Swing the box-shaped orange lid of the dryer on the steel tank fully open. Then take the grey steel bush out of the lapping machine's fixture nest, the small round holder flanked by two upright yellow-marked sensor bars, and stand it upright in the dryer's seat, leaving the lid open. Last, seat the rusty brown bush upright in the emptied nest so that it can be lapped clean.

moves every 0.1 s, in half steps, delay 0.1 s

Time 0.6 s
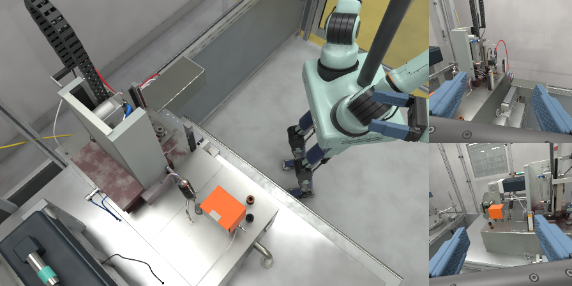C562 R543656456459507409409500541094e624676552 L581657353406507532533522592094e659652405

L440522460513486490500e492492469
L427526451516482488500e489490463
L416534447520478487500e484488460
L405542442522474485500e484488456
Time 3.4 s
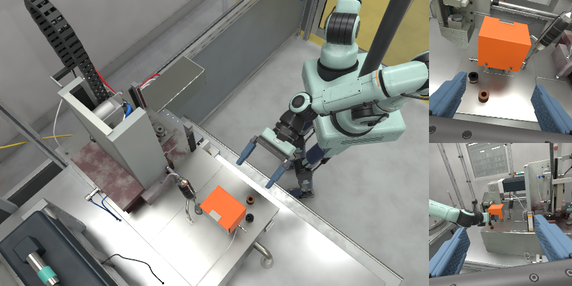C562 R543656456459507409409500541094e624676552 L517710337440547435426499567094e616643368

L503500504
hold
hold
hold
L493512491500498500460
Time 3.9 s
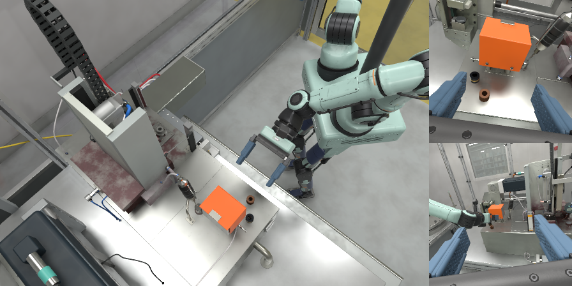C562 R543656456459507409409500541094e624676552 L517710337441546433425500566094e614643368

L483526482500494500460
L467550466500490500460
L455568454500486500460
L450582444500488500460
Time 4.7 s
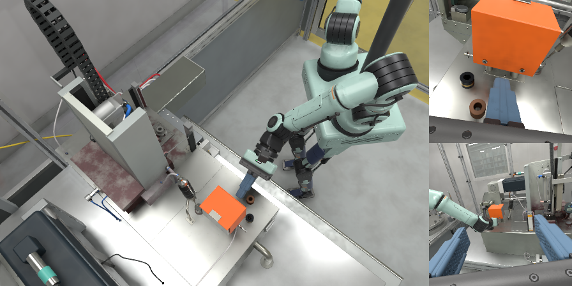C562 R543656456459507409409500541094e624676552 L506727325447546429420500559000e592646368

L473522465
L488496484
L503474504
L519444522502500500500
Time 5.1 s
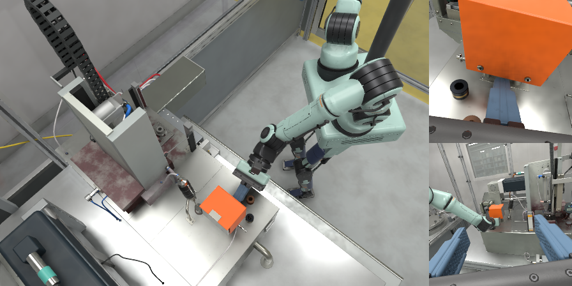C562 R543656456459507409409500541094e624676552 L503729320447546428419500559000e586648367

L527420533
L524394529504500497500
L515378520
L500370502502500500500
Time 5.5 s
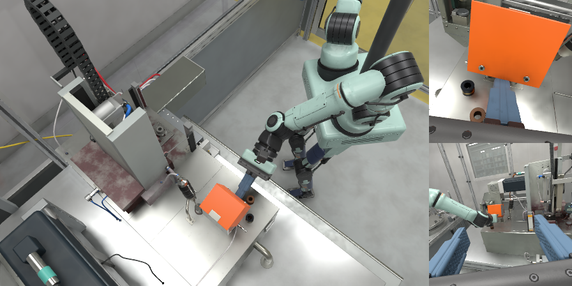C562 R544656456459507409409500541094e624676552 L507719325448548429419500559000e594645368

L486372486504500499500
L472380470504500497500
L464390458
L462408457504502497500
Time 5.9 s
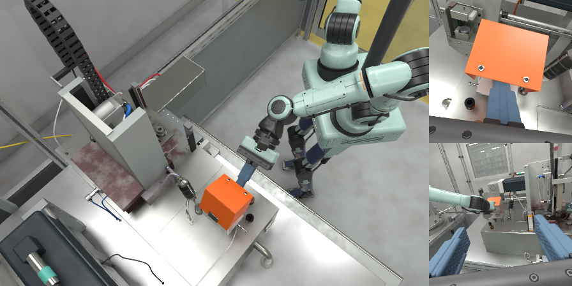C562 R543656456459507409409500541094e624676552 L505700324449550430419500559000e605643368

L462428459
L469450466
L474464471502500500500
L479476477
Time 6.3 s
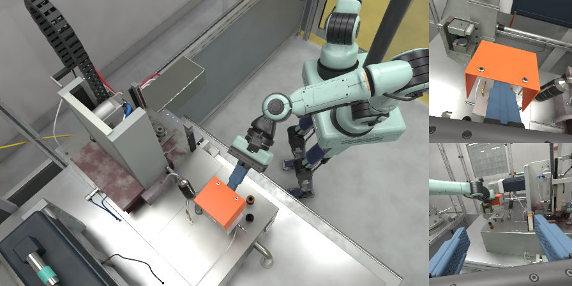C562 R543656456459507409409500541094e624676552 L500689317449552431420500559000e603643368

L481480478
L483484480
L483486482
L488490487500500500500
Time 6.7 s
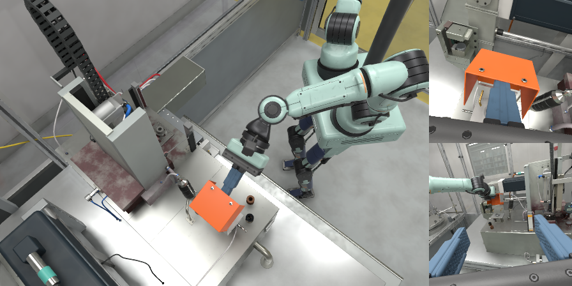C562 R543656456459507409409500541094e624676552 L497686314450553432419500559000e599644368

hold
hold
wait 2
L508498513
L518500530
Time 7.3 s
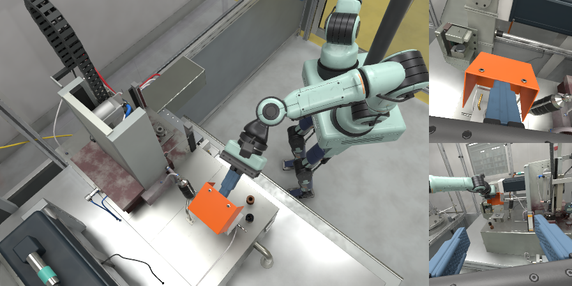C562 R543656456459507409409500541094e624676552 L496685313450553432419500559000e598644368

L530502558
L531504583500502498514
L510508604502506498508
L481508614502510498500
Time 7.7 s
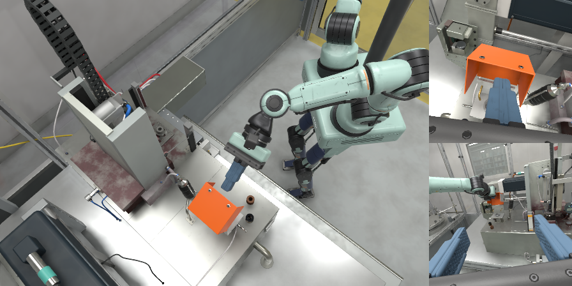C562 R543656456459507409409500541094e624676552 L499685319449553432420500559012e602643369

L449512618503512495504
L427512617503516495513
L415514617503516495500
L411514615503518495506
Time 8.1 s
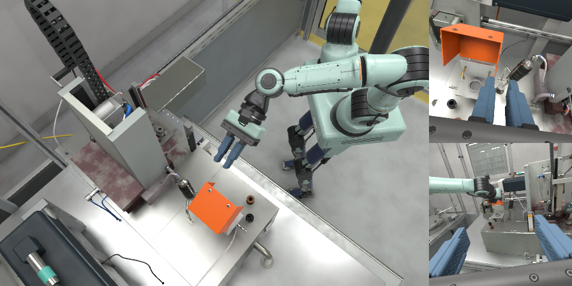C562 R543656456459507409409500541094e624676552 L494687337446554436423500564019e599643370

L409514615503518495500
L408512613503518495506
L408512613506518497500
L410514613504518497506
